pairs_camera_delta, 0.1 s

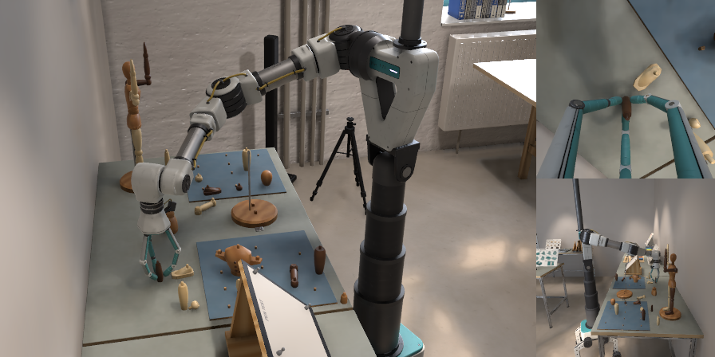R -299 257 1712, 0 88 47, 52 40 -75, 19, tips 0 -15 200, 15 8 200, -14 8 200. Base. Camera 1050, 0 -88 -47

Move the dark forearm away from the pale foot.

position x=+0 y=+0 z=+0 grip=-18 thumb thumb_x=+0 thumb_y=+6 thumb_z=+0 index index_x=-4 index_y=-1 index_z=+0 middle middle_x=+5 middle_y=-2 middle_z=+0 | base forward=+0 left=+0 turn_left=+0.0
